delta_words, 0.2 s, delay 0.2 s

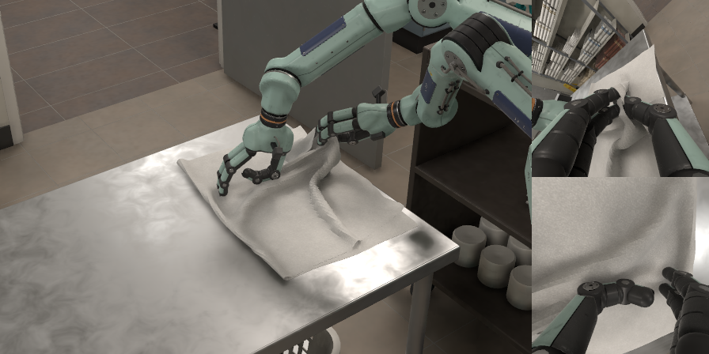R -25 1187 1677, -21 98 -4, -96 -21 -18, 29, tips 0 28 132, 15 79 178, -15 80 178. L 139 1104 1771, -80 49 33, 59 68 43, 0, tips 0 5 177, 15 -6 179, -15 -5 179. Camera 1191, 0 57 82, 100 0 0

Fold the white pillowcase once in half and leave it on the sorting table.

R left 22 down 2 near 21 tipright 1 close 1t500499496i500499500m500499500 L left 26 down 13 near 3 tipaway 4 cw 1 tipright 4t500476486i500520490m500520490
